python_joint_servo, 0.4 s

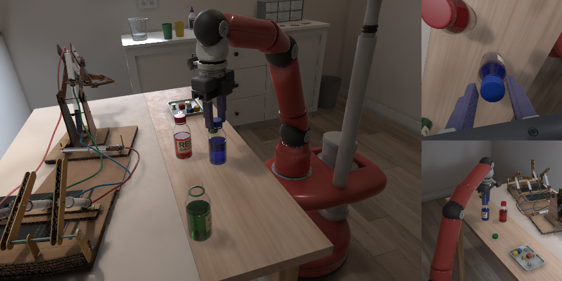R joints -29 17 5 60 -1 103 90, 462 257 124, 0 0 -100, -83 -56 0, 39. Torso joints 189. Camera 657 916 443, -23 -85 -48, -96 29 -5
arm.servo_j([-0.506, 0.298, 0.085, 1.051, -0.021, 1.791, 1.562])
arm.gripper.move(0.039)
torso.move(0.189)

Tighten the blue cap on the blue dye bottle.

arm.servo_j([-0.508, 0.296, 0.084, 1.050, -0.024, 1.794, 1.565])
arm.gripper.move(0.043)
